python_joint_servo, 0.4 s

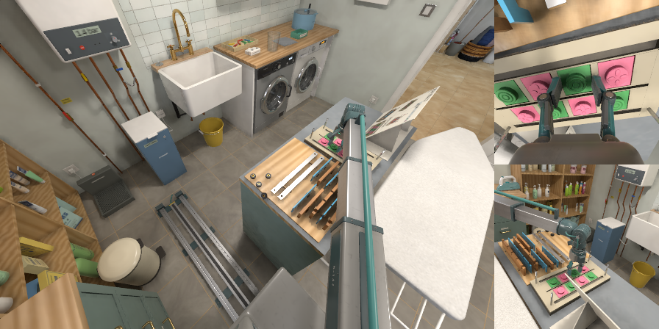R joints -27 89 211 218 0 -89 39, 842 402 883, 0 0 -100, 21 98 0, 50. Torso joints 630. Base. Camera 6 225 1613, 42 45 -79, 73 -68 0
arm.servo_j([-0.469, 1.560, 0.211, 0.218, 0.002, -1.560, 0.676])
arm.gripper.move(0.050)
torso.move(0.630)
base.move(0.000, 0.000, 0.000)

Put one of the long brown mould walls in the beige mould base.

arm.servo_j([-0.469, 1.597, 0.188, 0.194, 0.002, -1.597, 0.650])
